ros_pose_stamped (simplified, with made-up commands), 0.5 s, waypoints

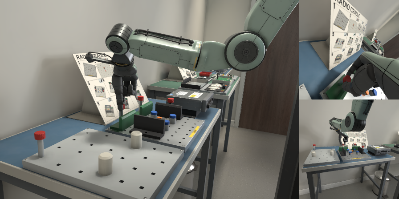R 443 -419 920, -2 1 -100, -51 -86 0, 10, tips 20 35 149, 22 73 150, 8 54 83, -13 50 74. Base. Camera 737 384 1157, -44 -87 -24, -90 44 5
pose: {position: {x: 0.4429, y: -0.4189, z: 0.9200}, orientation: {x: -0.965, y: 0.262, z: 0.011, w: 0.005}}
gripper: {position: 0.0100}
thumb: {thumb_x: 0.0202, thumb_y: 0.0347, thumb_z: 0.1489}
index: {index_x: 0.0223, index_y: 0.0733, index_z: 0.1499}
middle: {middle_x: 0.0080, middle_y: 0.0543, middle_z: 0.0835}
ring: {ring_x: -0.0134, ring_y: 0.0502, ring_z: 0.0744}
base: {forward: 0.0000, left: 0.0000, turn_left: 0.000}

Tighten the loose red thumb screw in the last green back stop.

pose: {position: {x: 0.4439, y: -0.4190, z: 0.9209}, orientation: {x: -0.965, y: 0.262, z: 0.010, w: 0.005}}
gripper: {position: 0.0151}
thumb: {thumb_x: 0.0117, thumb_y: 0.0327, thumb_z: 0.1489}
index: {index_x: 0.0303, index_y: 0.0768, index_z: 0.1501}
middle: {middle_x: 0.0080, middle_y: 0.0542, middle_z: 0.0831}
ring: {ring_x: -0.0134, ring_y: 0.0502, ring_z: 0.0745}
